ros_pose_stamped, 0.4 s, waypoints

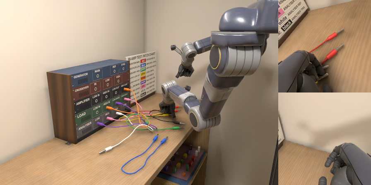R 472 -436 1007, 43 -4 -90, -8 -100 0, 12, tips 17 28 107, 17 66 108, 7 44 74, -10 41 66, -21 39 59. L 438 -260 822, -16 -15 -98, -68 74 0, 12, tips 17 -28 107, 17 -65 108, 6 -44 74, -10 -40 66, -22 -39 59. Base. Camera -5 840 1311, 49 -82 -28, -86 -51 -1
right_pose: {position: {x: 0.4715, y: -0.4360, z: 1.0072}, orientation: {x: 0.974, y: -0.040, z: 0.224, w: 0.010}}
right_gripper: {position: 0.0121}
right_thumb: {thumb_x: 0.0172, thumb_y: 0.0277, thumb_z: 0.1066}
right_index: {index_x: 0.0173, index_y: 0.0660, index_z: 0.1080}
right_middle: {middle_x: 0.0065, middle_y: 0.0436, middle_z: 0.0738}
right_ring: {ring_x: -0.0100, ring_y: 0.0406, ring_z: 0.0660}
right_little: {little_x: -0.0210, little_y: 0.0390, little_z: 0.0594}
left_pose: {position: {x: 0.4378, y: -0.2600, z: 0.8216}, orientation: {x: 0.361, y: -0.926, z: 0.039, w: 0.101}}
left_gripper: {position: 0.0117}
left_thumb: {thumb_x: 0.0174, thumb_y: -0.0280, thumb_z: 0.1066}
left_index: {index_x: 0.0174, index_y: -0.0655, index_z: 0.1075}
left_middle: {middle_x: 0.0064, middle_y: -0.0438, middle_z: 0.0740}
left_ring: {ring_x: -0.0096, ring_y: -0.0399, ring_z: 0.0663}
left_little: {little_x: -0.0217, little_y: -0.0388, little_z: 0.0592}
base: {forward: 0.0000, left: 0.0000, turn_left: 0.000}

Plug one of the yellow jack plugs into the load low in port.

right_pose: {position: {x: 0.4714, y: -0.4364, z: 1.0070}, orientation: {x: 0.974, y: -0.040, z: 0.223, w: 0.010}}
right_gripper: {position: 0.0126}
right_thumb: {thumb_x: 0.0172, thumb_y: 0.0273, thumb_z: 0.1061}
right_index: {index_x: 0.0172, index_y: 0.0659, index_z: 0.1079}
right_middle: {middle_x: 0.0065, middle_y: 0.0436, middle_z: 0.0733}
right_ring: {ring_x: -0.0100, ring_y: 0.0407, ring_z: 0.0660}
right_little: {little_x: -0.0207, little_y: 0.0389, little_z: 0.0594}
left_pose: {position: {x: 0.4355, y: -0.2571, z: 0.8152}, orientation: {x: 0.362, y: -0.926, z: 0.038, w: 0.102}}
left_gripper: {position: 0.0118}
left_thumb: {thumb_x: 0.0173, thumb_y: -0.0280, thumb_z: 0.1066}
left_index: {index_x: 0.0175, index_y: -0.0661, index_z: 0.1080}
left_middle: {middle_x: 0.0063, middle_y: -0.0439, middle_z: 0.0742}
left_ring: {ring_x: -0.0097, ring_y: -0.0406, ring_z: 0.0658}
left_little: {little_x: -0.0213, little_y: -0.0388, little_z: 0.0587}
base: {forward: 0.0000, left: -0.0001, turn_left: 0.000}
